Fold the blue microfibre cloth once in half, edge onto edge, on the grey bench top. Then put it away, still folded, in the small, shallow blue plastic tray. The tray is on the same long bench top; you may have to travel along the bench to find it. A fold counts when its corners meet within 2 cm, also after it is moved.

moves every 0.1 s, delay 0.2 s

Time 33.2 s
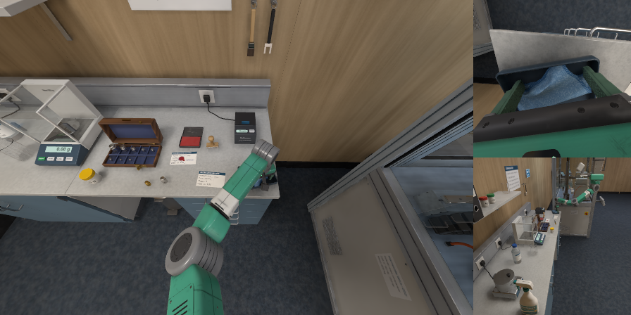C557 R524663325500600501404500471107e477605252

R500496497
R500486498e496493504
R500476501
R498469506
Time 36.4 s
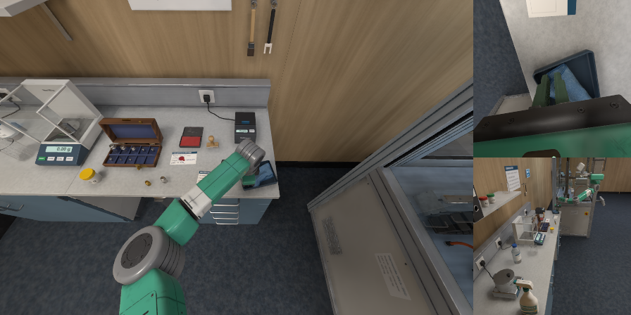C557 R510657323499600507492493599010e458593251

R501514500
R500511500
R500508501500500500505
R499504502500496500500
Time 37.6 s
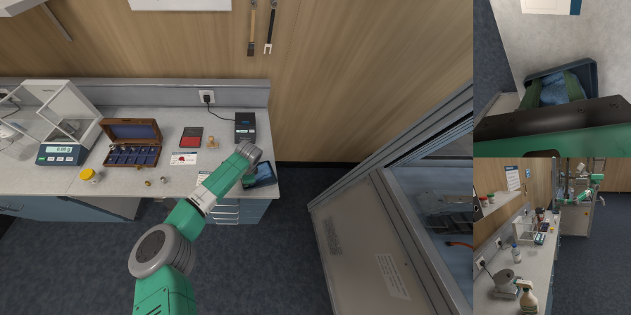C557 R510664326500600503482497598040e463595252

R499504503500497501500
hold
hold
hold
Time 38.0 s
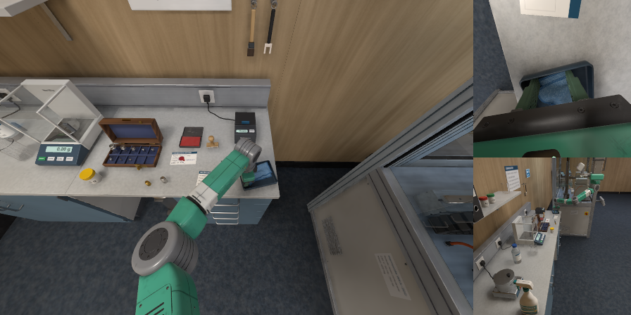C557 R509664328499600502479498598048e464595253

R499501500
R499496500
R499485500e494492502
R500473500500500500507e492487503
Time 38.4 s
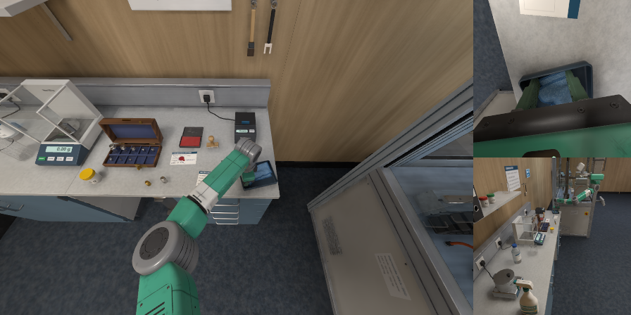C557 R509663328499600502479498598047e464595254

R502465501e493484505
R507463501500500500526
R513464503499499499500
R518467505498499499529
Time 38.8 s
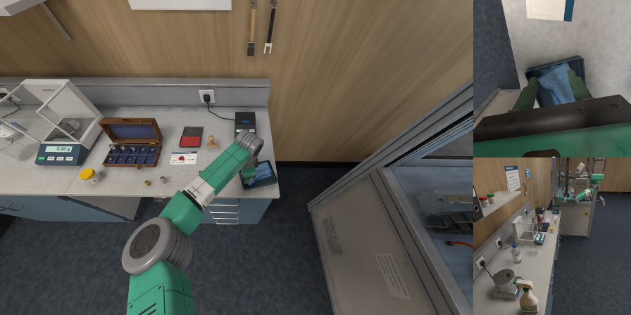C557 R510652328499600503479497598065e462590255

R522471506498499500500
R521477505498499500500
R513488503
hold
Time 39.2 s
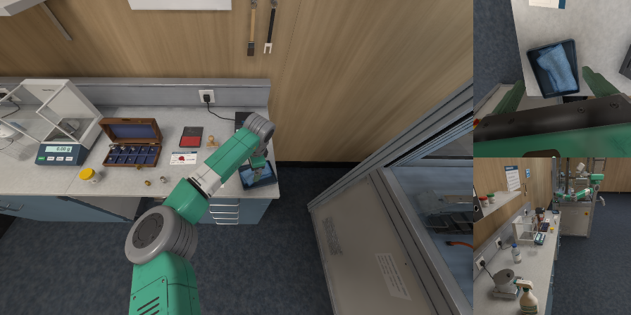C557 R517639330500600501477499597105e465584259

R500500500
hold
hold
R501506498500486500496
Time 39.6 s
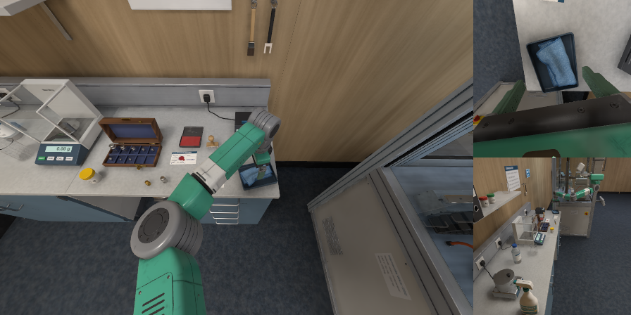C557 R520637331500600500477500597105e468582261

R503511497500472500492e502508497
R505515496500465500500e504511497
R505514497500465500497e504511497
R505514496500466500500
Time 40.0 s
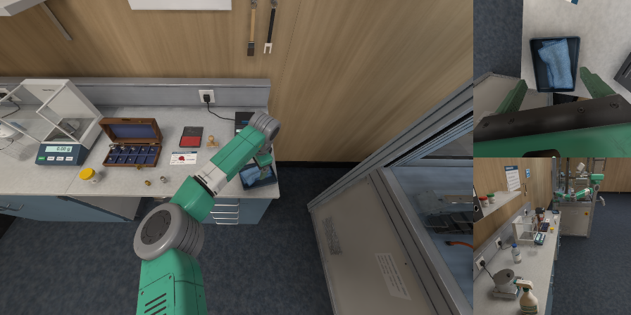C557 R520640330500600500453500588097e468584261

R505514496500465500496
R505514496500465500500
R505514496500465500496
R505514496500465500500
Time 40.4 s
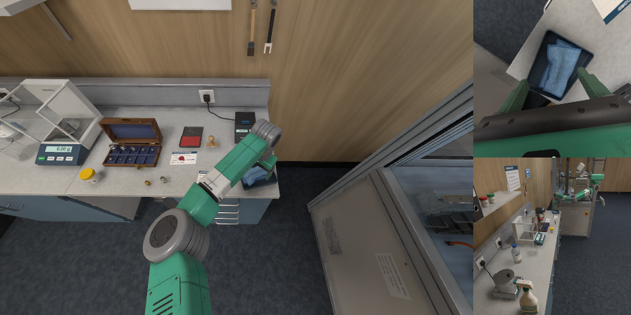C557 R522645328500600500416500555090e470589259

R505514496500465500496e505512495
R505514496500465500500e505511495
R504514497500465500496e506512495
R505514496500465500500e507514494
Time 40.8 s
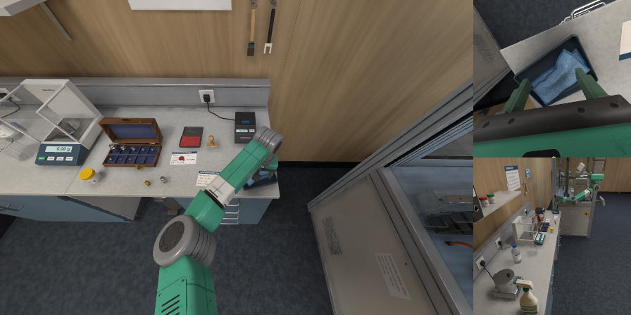C557 R524651327500600500400500507082e473595257

R504513496500468500500e506512494
R503508498500480500500
R501503500500492500500
hold
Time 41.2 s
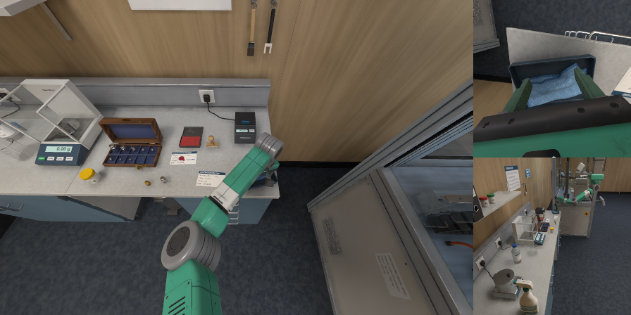C557 R526657325500600499408500461078e476601255

hold
R500507499
R500513499
R500516499
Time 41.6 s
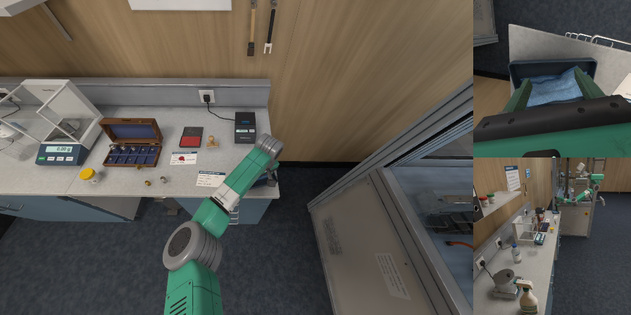C557 R526657325500600500409500459078e476601255

R499513500
R499510501
R500507500501500500506
R499504500501501500500
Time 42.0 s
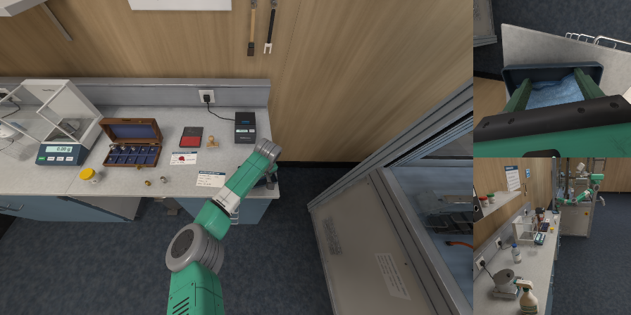C557 R526663325500600499409500459078e477603254

R497504498500502500506
R496504498
R496504498499502500505
R496504498500502500500
